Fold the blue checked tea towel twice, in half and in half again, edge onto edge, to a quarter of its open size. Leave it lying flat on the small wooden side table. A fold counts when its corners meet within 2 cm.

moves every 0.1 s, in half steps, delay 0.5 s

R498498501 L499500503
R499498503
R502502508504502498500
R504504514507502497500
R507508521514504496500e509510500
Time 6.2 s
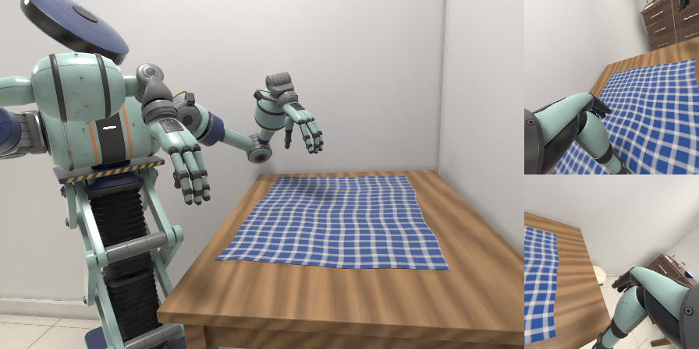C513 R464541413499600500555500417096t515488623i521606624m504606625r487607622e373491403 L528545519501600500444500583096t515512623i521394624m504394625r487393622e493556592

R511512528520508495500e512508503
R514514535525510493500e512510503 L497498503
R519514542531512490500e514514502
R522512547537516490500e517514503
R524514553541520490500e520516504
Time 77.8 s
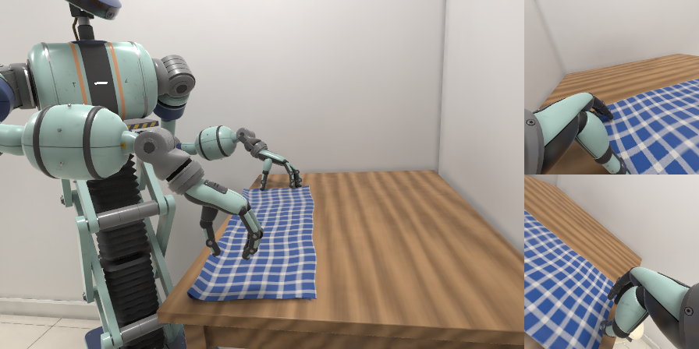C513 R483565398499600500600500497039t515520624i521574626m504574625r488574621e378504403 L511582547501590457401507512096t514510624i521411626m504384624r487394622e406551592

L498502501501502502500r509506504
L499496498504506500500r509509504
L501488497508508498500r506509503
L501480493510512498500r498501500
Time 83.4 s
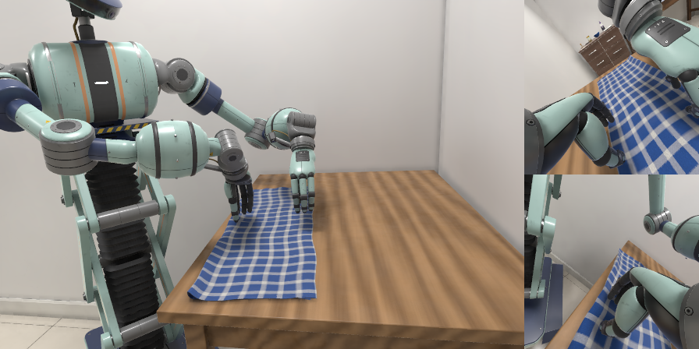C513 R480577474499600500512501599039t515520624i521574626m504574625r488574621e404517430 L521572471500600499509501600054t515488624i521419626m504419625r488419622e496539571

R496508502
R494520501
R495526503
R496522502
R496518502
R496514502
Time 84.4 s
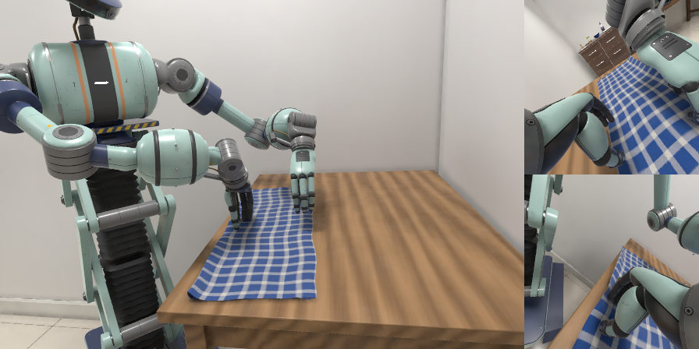C513 R480582474499600500512500599039t515520624i521574626m504574625r488574621e403520431 L522572471500600498509502600054t515488624i521419626m504419625r488419622e496539571

R496506500
Rm500502501
hold
Rm500502501
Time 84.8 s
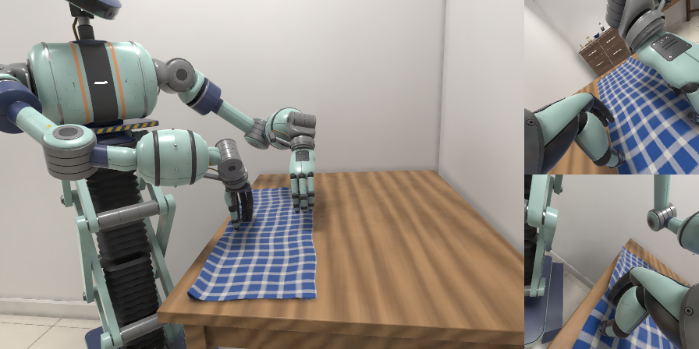C513 R480582474500600500512500599039t515519624i521574625m504573625r488574621e403520432 L521572471500600498509502600054t515488624i521419626m504419625r488419622e496539571

hold
Ri500501501
Rm500501501
Rt500504500i500497500m500497500r500496500
R496506502t500505500i500494500m500495500r500495500
Ri500494500
Rt500504500i500494500m500495500r500495500
Rt500504500i500493500m500495500r500496500
Rt500504500i500493500m500495500r500495500
Rt500505500i500493500m500495500r500495500
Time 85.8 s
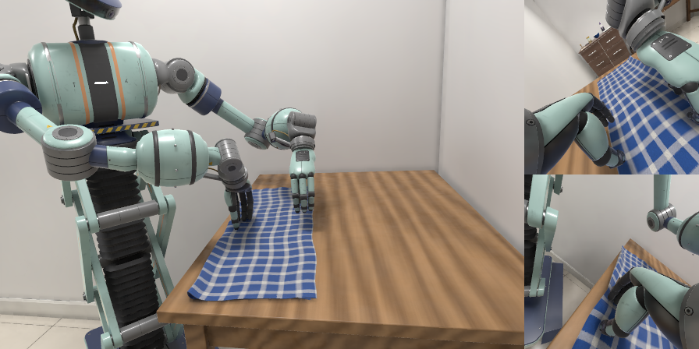C513 R480582474500600500512500599038t515520624i521573626m504573625r488573621e403520431 L521572471500600498509502600054t515488624i521419626m504419625r488419622e496539571

Rt500505500i500492499m500495500r500495500
Rt500505500i500492499m500495500r500495500
Rt500505500i500493499m500495500r500495500
Rt500506500i500494500m500495500r500495500
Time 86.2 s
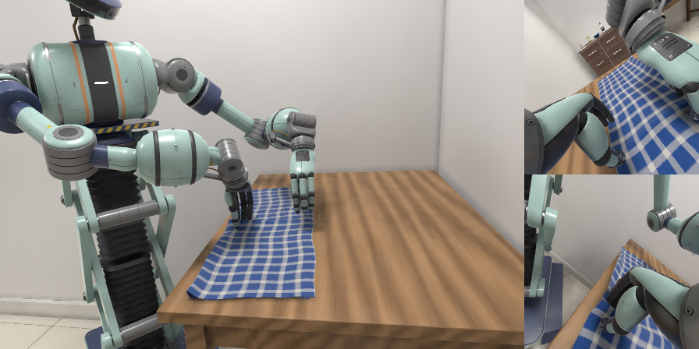C513 R480582475500600500512500599027t515525624i521567626m504566625r488566621e403520431 L521572471500600498509502600054t515488624i521419626m504419625r488419622e496539571

R496506500t500506500i500495500m500495500r500495500
Rt500507500i500494500m500495500r500495500
Rt500504499i500493499m500495500r500495500
Rt500503499i500493499m500494500r500495500
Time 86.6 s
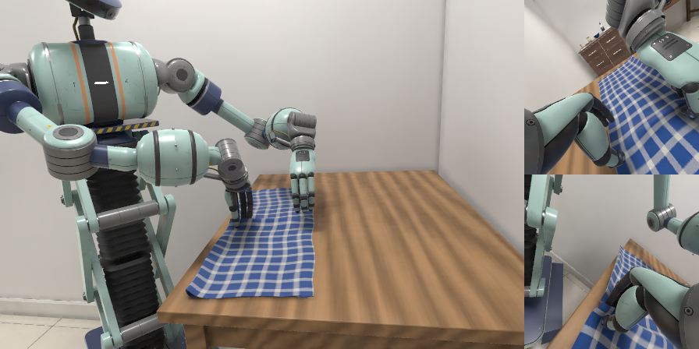C513 R480582475500600500512500599016t515529625i521559626m504560625r488560621e403520431 L521572471500600498509502600054t515488624i521419626m504419625r488419622e496539571

R496506502i500496499m500494500r500495500
Ri500498499m500494499r500495500
Rt501515496i499492497m500497498
Rt503530489i498484493m500494496
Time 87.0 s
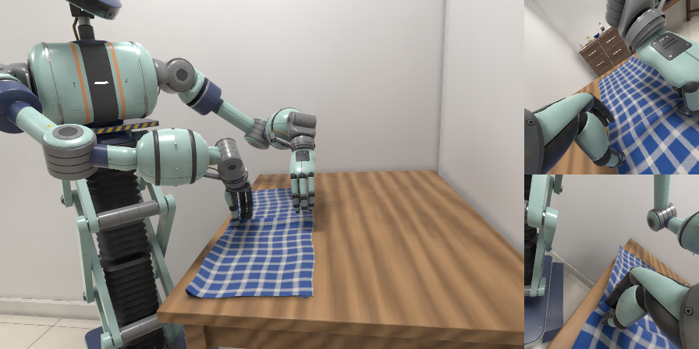C513 R480582474500600499512501599008t515531626i521554626m504555626r488554622e403520431 L521572471500600498509502600054t515488624i521419626m504419625r488419622e496539571

Rt505543480i497477489m501491494
Rt505543478i497478488m501490494
hold
Rt505542478i496479488m501489494
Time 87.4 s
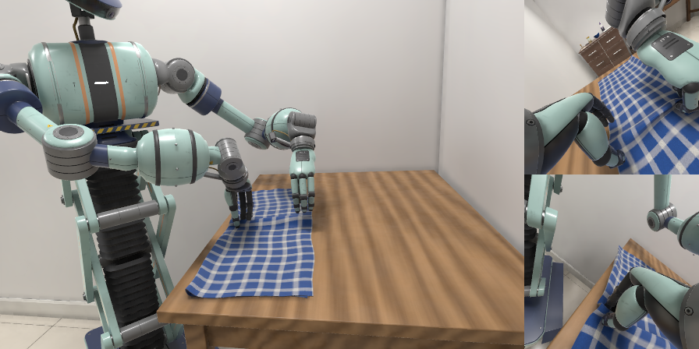C513 R480582475500600499512501599006t515529625i521551626m504550626r488548622e403520431 L521572471500600498509502600054t515488624i521419626m504419625r488419622e496539571

Rt506542479i497477488
hold
hold
hold
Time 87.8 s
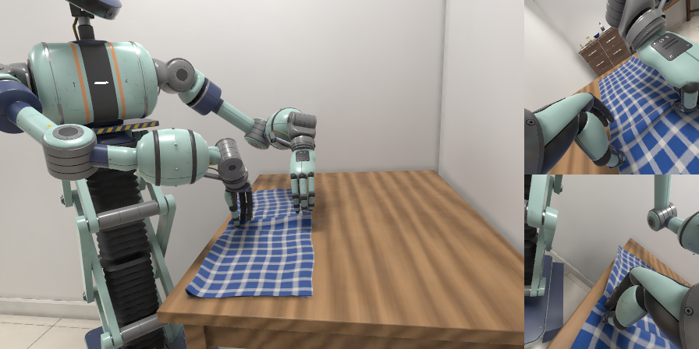C513 R480582474500600499512501599000t515533625i521547625m503549624r487548622e403520431 L521572471500600498509502600054t515488624i521419626m504419625r488419622e496539571

hold
R494494501m501488494
R492484502
R490480502
R486480502
R484484503t505543478
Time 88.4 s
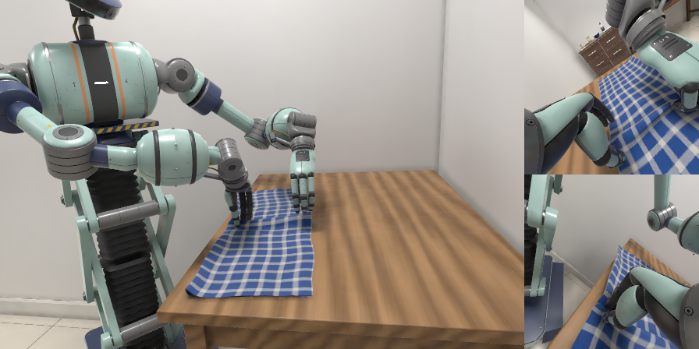C513 R480582474500600499512501599000t515533625i521547625m504549625r487548622e403520431 L521572471500600498509502600054t515488624i521419626m504419625r488419622e496539571

R485488505
R489492505
hold
hold
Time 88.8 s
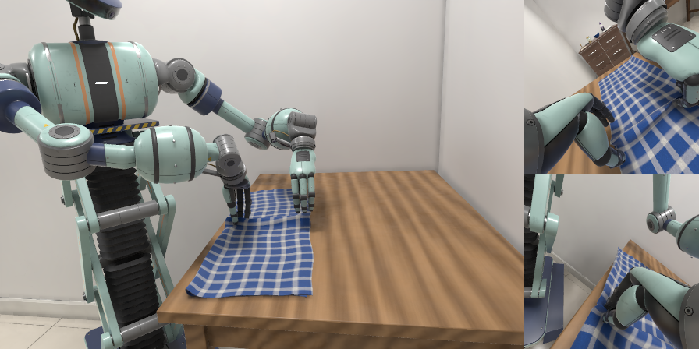C513 R479580475499600499512501599000t515533625i521547625m506549625r487548622e403519430 L522572471500600498509502600054t515488624i521419626m504419625r488419622e496539571

hold
L486514502502500499500t500497500i500503500m500503500r500503500
L474528501t501491499i500505499
L475532498t500498500i500501500m500501500r500501500
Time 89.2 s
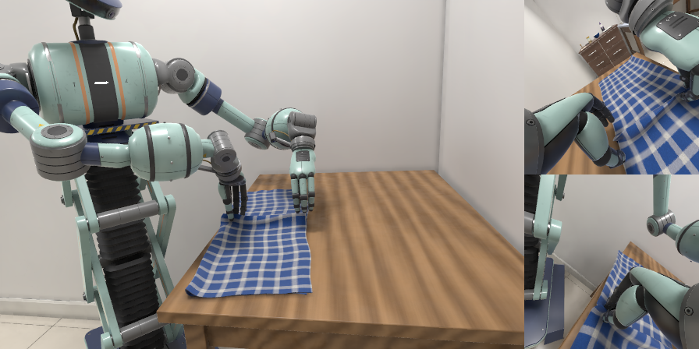C513 R476577475499600499512501599000t515534625i521547625m506549625r488547622e401519427 L522572471500600498509502600054t515488624i521419626m504419625r488419622e496539571

L480528500t500496500i500503500m500502500r500501500
L490520502t500503500i500499500m500501500
L495514503t500502500
L499506503502500499500
Le500512476
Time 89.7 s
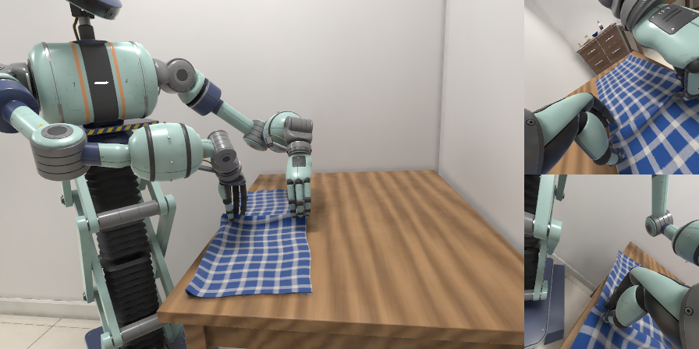C513 R476577475499600499512501599000t515534625i521547625m506549625r488547622e401519427 L518576470500600499509501600046t515482624i521422625m504421625r488421622e495540571

hold
hold
Lt500498500i500501500m500502500r500502500
Lt500495500i500505500m500505500r500505500
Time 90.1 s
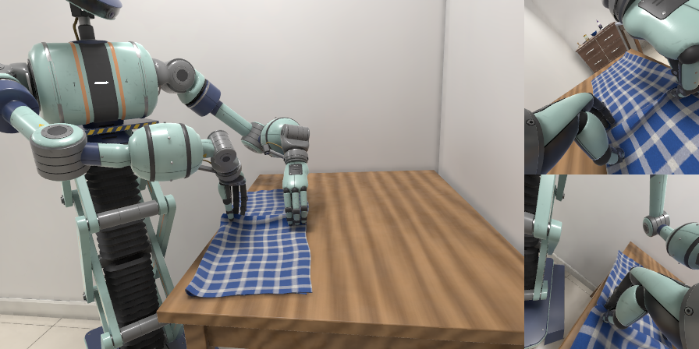C513 R476577475499600499512501599000t515534625i521547625m506549625r488547622e401519427 L516581470500600500509500600047t515484624i521422625m504422625r488421622e493543572

Lm500505500
Lt500496500i500505500m500505500r500505500
Lt500497500i500504500m500505500r500505500
Lt500497500i500504500m500505500r499505500
Lt500497500i500504500m500505500r499505500
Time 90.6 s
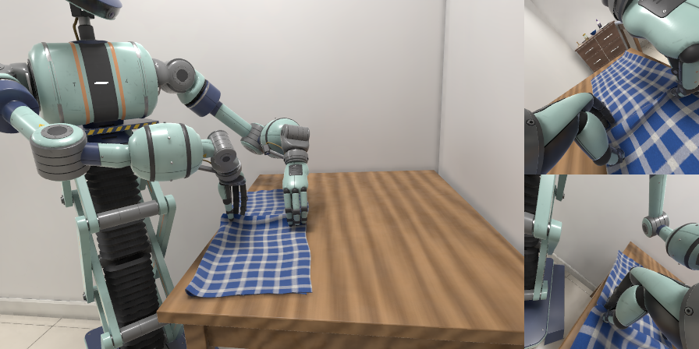C513 R476577475499600499512501599000t515534625i521547625m506549625r488547622e401519427 L517581470500600500509500600048t515484624i521421625m504422625r488422622e493543571

Lt500497500i500504500m500505500r500505500
Lt500496500i500504500m500505500r500505500
Li500504500m500505500r500505500
Lt500496500i500504500m500505500r500505500
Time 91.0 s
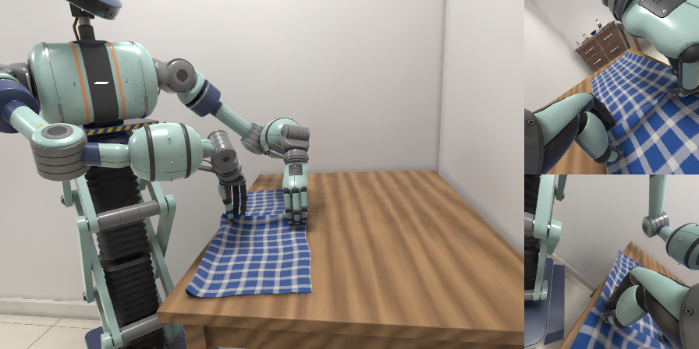C513 R476577475499600499512501599000t515534625i521547625m506549625r488547622e401519427 L517580470501600500509500600036t515479624i521428625m504429625r488428622e493543571

Lt500496500i500504500m500505500r500505500
Lt500496500i500505500m500505500r500505500
Lt499496500i500505500m500505500r500505500
Lt499496500i500505500m500506500r500505500
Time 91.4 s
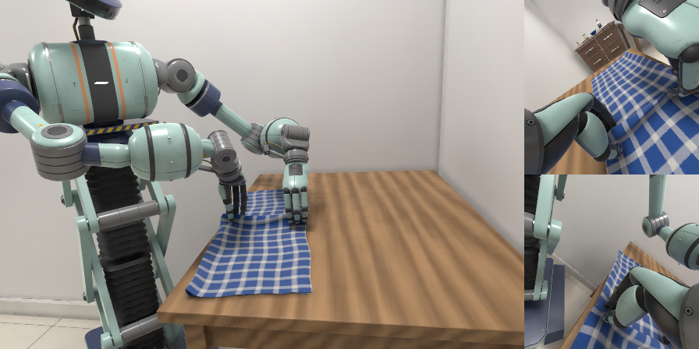C513 R476577475499600499512501599000t515534625i521547625m506549625r488547622e401519427 L517580470501600500509500600026t515476624i521433625m504436625r487435622e493543571

Lt500496500i500505500m500506500r500505500
Lt500495500i500505500m500506499r500506500
Lt500495500i500505500m500506499r500506500
Lt500494500i500506500m500505500r500506500
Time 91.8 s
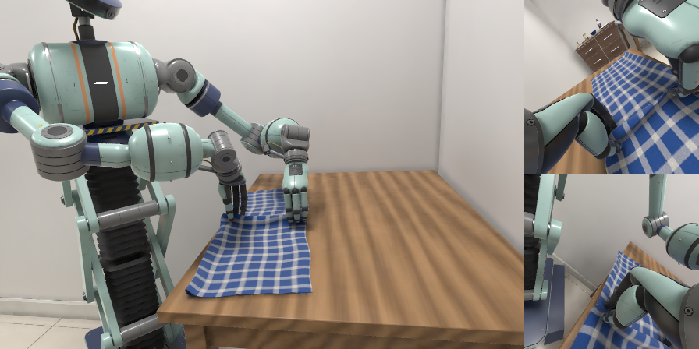C513 R476577475499600499512501599000t515534625i521547625m506549625r488547622e401519427 L517580470501600500509500600018t516472624i521437625m504441626r487440622e493543571

Lt500495500i500506500
Lt500494500i500507499
Lt500492499m500502499
Lt501490497i500506498m500504498
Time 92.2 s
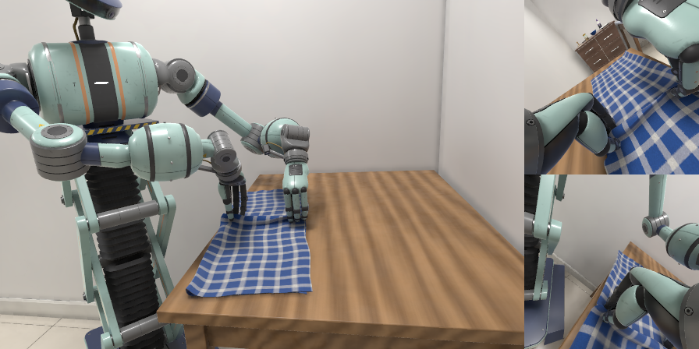C513 R476577475499600499512501599000t515534625i521547625m506549625r488547622e401519427 L517580470501600500509500600006t515467624i521444626m504448626r487447622e493543571

Lt502475490i499515494m501509495
Lt505463481i497523489m502513493
Lt505459477i495524488m502514492
Li493521489
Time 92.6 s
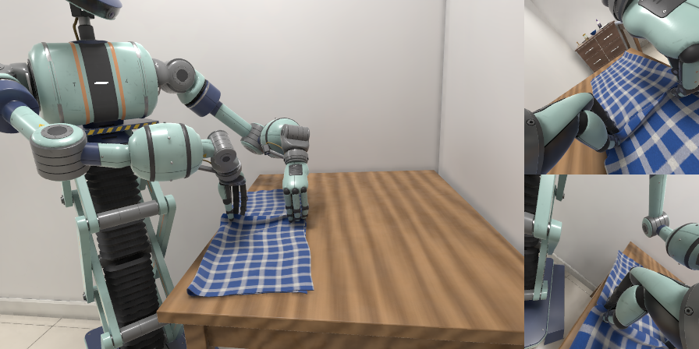C513 R476577475499600499512501599000t515534625i521547625m506549625r488547622e401519427 L517580470501600500509500600000t515464625i521448626m504451626r487453622e493543571

Li495523488
Lt507460478
Li496524487
hold
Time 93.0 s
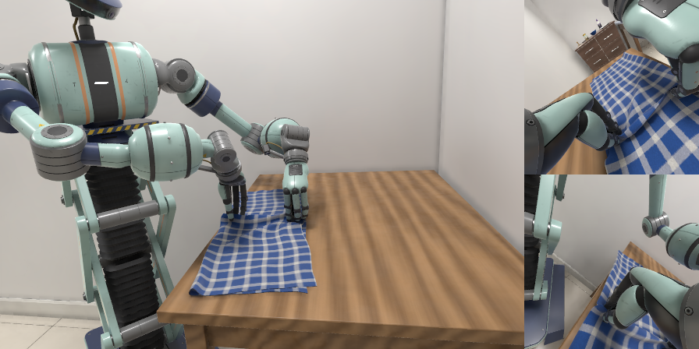C513 R476577475499600499512501599000t515534625i521547625m506549625r488547622e401519427 L517580470500600500509500600000t515462625i525452625m504452626r487453622e493543571

Rt505541480i497478488 Lt506461478i496523487m502513492r500499500
Rt503530487i498489494m499496496r499506501 Lt505473487i498512494m501504496r500493501
Rt501505497i500509500m498512500r499516501 Lt502499497i499492500m500487499r499484501
Rt500486500i501521501m498520501r499524500 Lt501518500i499482500m500474501r499476500
Rt502482500i504524500m499517500r500518500 Lt500523501i496476500m501479500r501483499
Ri502520500m500515500r501509499 Lt500521501i498480499m501486499
Rt500493500i501508500m500508500r501505499 Lt500509500i499491500m501495499r501494499
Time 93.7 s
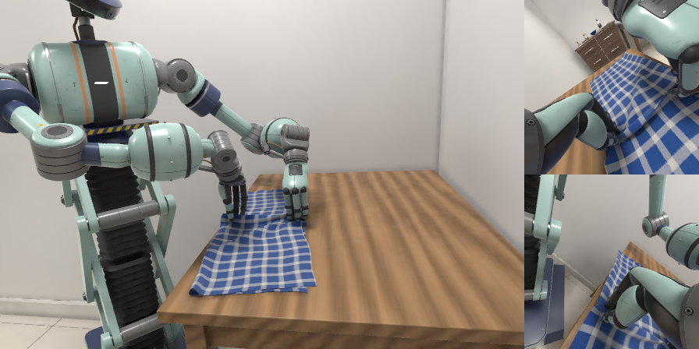C513 R476577475499600499512501599000t515534625i521547625m506549625r488547622e401519427 L517580470500600500509500600000t514460624i522451625m503452626r487453622e493543571

Rt500499500 Lt500501500m500498500r500496500
Rm500501500
Li500501500
Lm500501500
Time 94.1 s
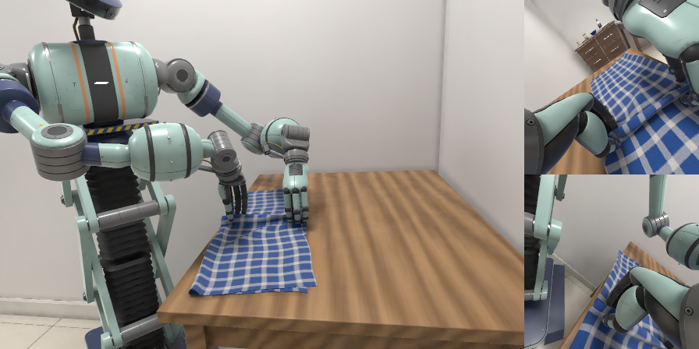C513 R476577475499600499512501599026t515525624i521566626m504567625r486569623e401519427 L517580470501600500509500600026t515473624i522434626m504430626r487431622e493543571

hold
hold
R498492501 L499492503
R498482501 L499482503
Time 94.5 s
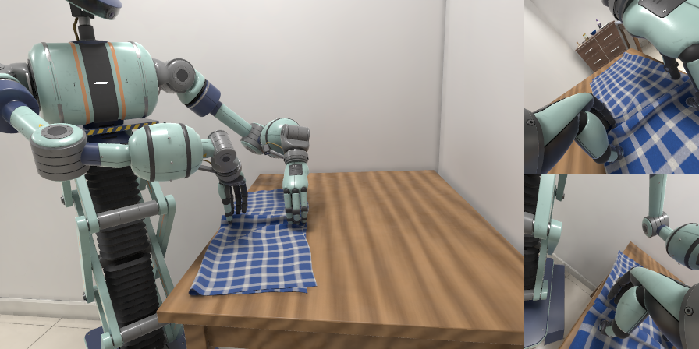C513 R476577475499600499512501599040t515519624i522575626m504574625r487574622e401519427 L517580470501600500509500600041t515481624i521425626m504425625r488426622e493543571

R498472501 L499472503
R498466501 L498466505
R496470491500510500500 L500464509
R494476478500522500500 L500466515503498501500
R494482468500528500500 L503468530504498500500
R494480463500532500500e475490470 L506472546504500500500
R497480460501534502500e475486470 L510482564504500500500
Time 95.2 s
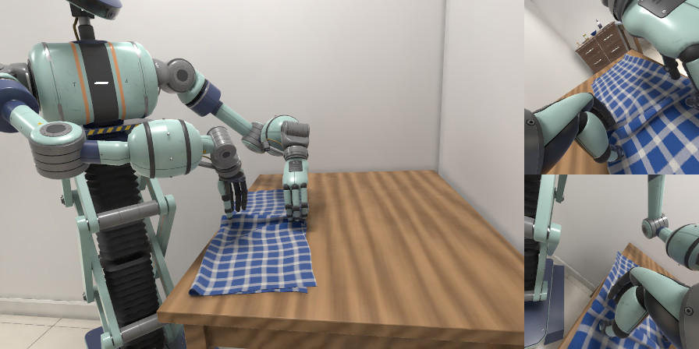C513 R476575475499600499512501599040t515519624i522574626m504574625r487574622e401518426 L517578470501600500509500600039t515480625i521426625m504426625r488426622e494542571

R500482456499536503500 L511496576504500500500
R501484455499536503500 L511514576504500500500
R503484454500534500500 L510528566504500500500
R504488452500534500500 L507536548504500500500
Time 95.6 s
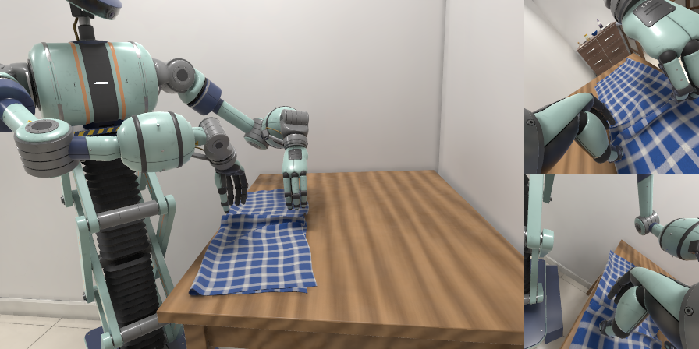C513 R476569471499600500522500597040t515519624i522574626m504574625r487574622e397516421 L517571472500600501509499600039t515480625i521426625m504426625r488426622e496539573

R507490453500534500500 L504538529504500500500
R509490452499534503500 L502534514
R509492452499534503500 L497526508
R511494453498534501500 L497512503502500499500
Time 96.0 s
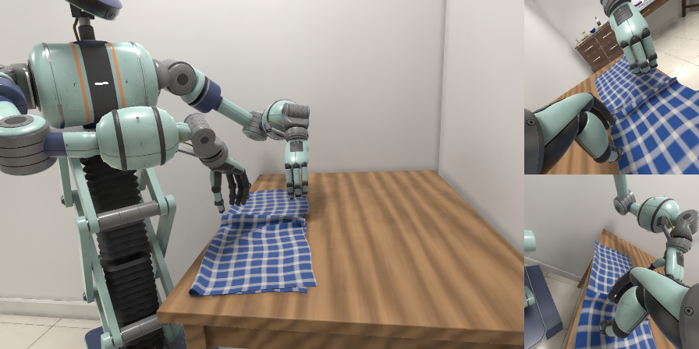C513 R476565461498600500550501587040t515519624i522574626m504574625r487574622e391512414 L520569487501600505509495599039t515480625i521426625m504426625r488426622e493534585

R512496455498534501500
R514498454498534501500e502492499
R516500453500534500500e507492501
R517502455498534501500
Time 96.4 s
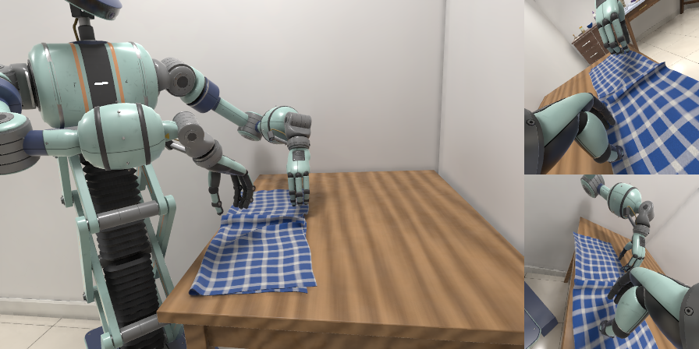C513 R478563450497600501570502571040t515519624i522574626m504574625r487574622e386510410 L521577494500600508509492599039t515480625i521426625m504426625r488426622e489535589

R518506459499536503500 L497500503
R519506460499534503500
R522508461498534501500
R523510463498536501500
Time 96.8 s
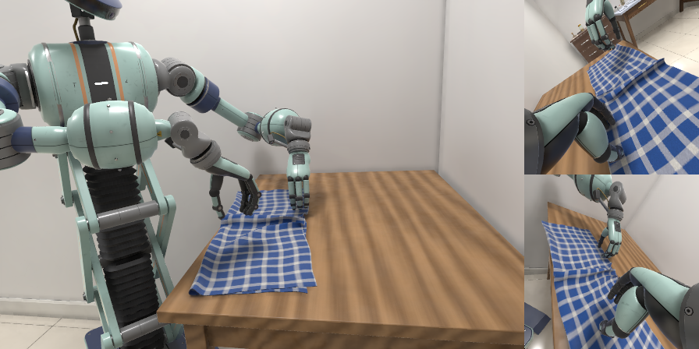C513 R481563439496600501586503550040t515519624i522574626m504574625r487574622e384508408 L521579495501600509509491599039t515480625i521426625m504426625r488426622e489535589

R524512465498534501500
R524514467496534502500
R524516471497534503500
R526518475499534503500
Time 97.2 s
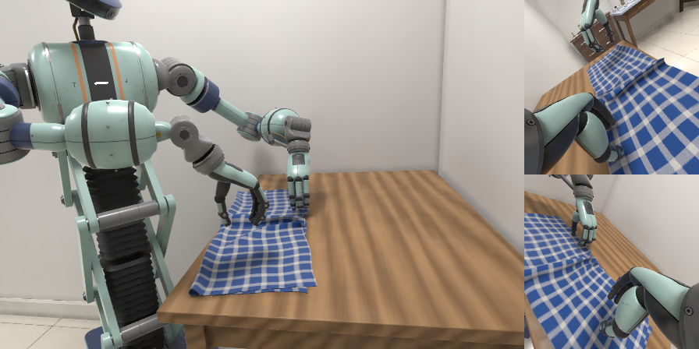C513 R486564429495600503596505526040t515519624i522574626m504574625r487574622e385506408 L521579495501600509509491599039t515480625i521426625m504426625r488426622e489535589

R527522477498534501500
R526524479496534502500
R526524486496532502500
R523522492496530502500
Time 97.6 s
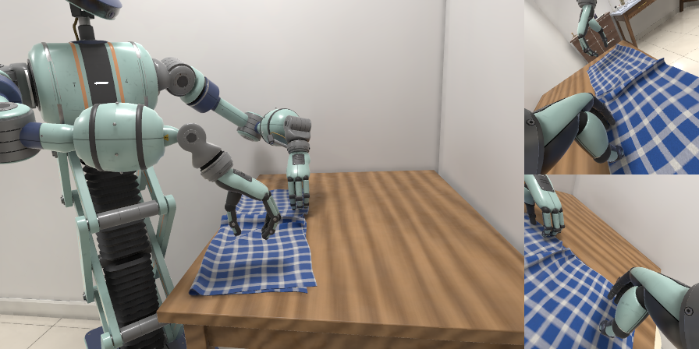C513 R492567420494600503600506500040t515519624i522574626m504574625r487574622e389506411 L521579495501600509509491599039t515480625i521426625m504426625r488426622e489535589

R518520496498526501500
R514516498498518501500
R509512500498514501500
hold
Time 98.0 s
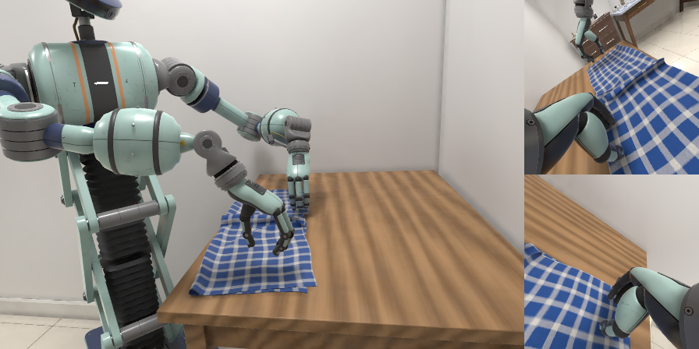C513 R499572414493600504596508474040t515519624i522574626m504574625r487574622e396507417 L521579495501600509509491599039t515480625i521426625m504426625r488426622e489535589

hold
R493496503
hold
R494498505 L497500503
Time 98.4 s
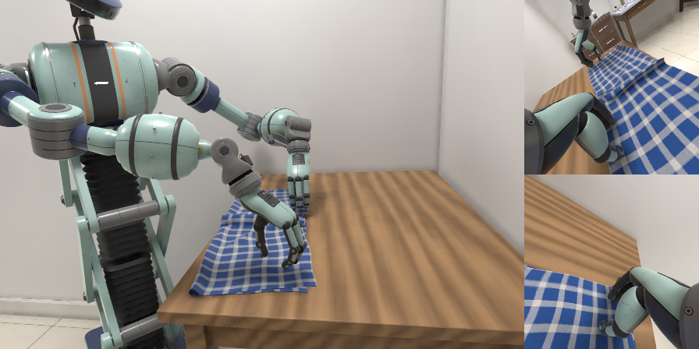C513 R504577412492600505590509457040t515519624i522574626m504574625r487574622e404509426 L521579495501600509509491599039t515480625i521426625m504426625r488426622e489535589

R494508507 L497510503
R492518506 L497520503
R492514506 L500518504
R491504504 L500508504
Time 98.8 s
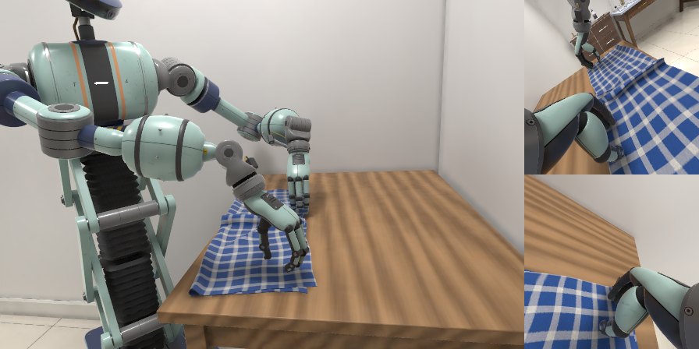C513 R505578412492600504588509454040t515519624i522574626m504574625r487574622e405509428 L521579495501600509509491599039t515480625i521426625m504426625r488426622e489535589

R491504504i499500500 L498508505
L498506505
Lm499499500
R490502502
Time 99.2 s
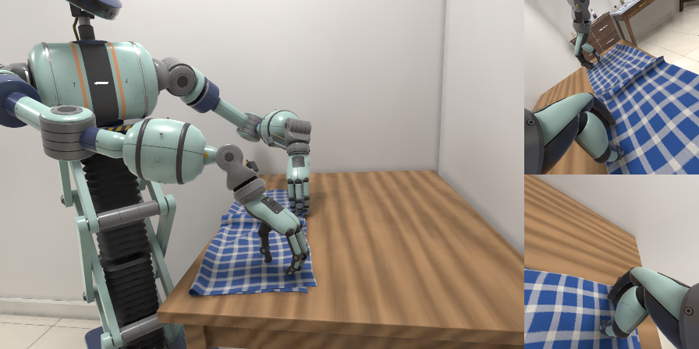C513 R505580412492600505588509454040t515519624i522574626m504574625r487574622e406511429 L521581495501600509509491599039t515480625i521426625m504426625r488426622e488536589

R489502496
R488502488 L500504504m500499501
R487502482i500501500
R485502478 Li501500500m500498501
